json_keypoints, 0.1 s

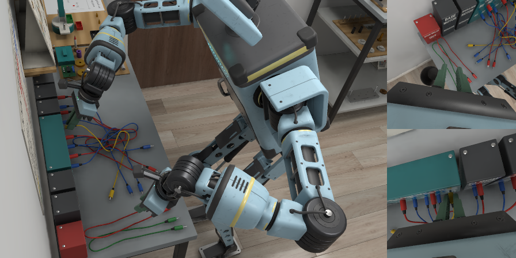R 609 -81 90, 49 1 -87, 1 -100 0, 10. L 480 323 177, 36 -32 -87, -66 -75 0, 23. Base. Camera 668 899 1110, -32 -62 -72, -94 33 13
{"right": {"points": [550.3, -82.6, 194.8, 608.7, -66.1, 90.2, 609.1, -96.6, 90.1]}, "left": {"points": [436.8, 361.7, 281.7, 466.2, 307.0, 176.8, 494.5, 339.1, 176.8]}, "base": [0.0, 0.0, 0.000]}

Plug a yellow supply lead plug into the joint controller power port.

{"right": {"points": [558.6, -82.5, 194.7, 618.9, -71.3, 91.1, 619.2, -91.3, 91.0]}, "left": {"points": [438.0, 362.0, 281.3, 467.3, 307.3, 176.4, 495.6, 339.4, 176.3]}, "base": [0.2, 0.0, 0.000]}
